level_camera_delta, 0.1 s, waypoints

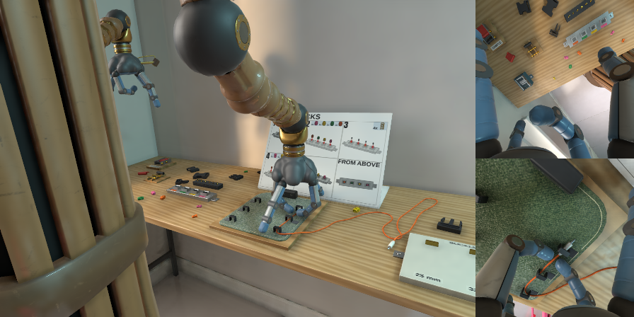R 137 404 793, -1 100 -1, 71 0 -70, 12, tips 0 -16 163, 146 0 158, 0 16 163, -146 0 157. L -400 75 1119, 0 100 0, 93 0 -36, 195, tips 0 110 179, 144 0 159, 0 -110 179, 26 0 114. Base. Camera 419, -2 27 96, 100 8 0

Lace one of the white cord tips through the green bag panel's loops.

R499501500500498500491t500505500i500500500m500495500r501500500 L501500500500500500500t500500500i502500499r500500501 B500500500
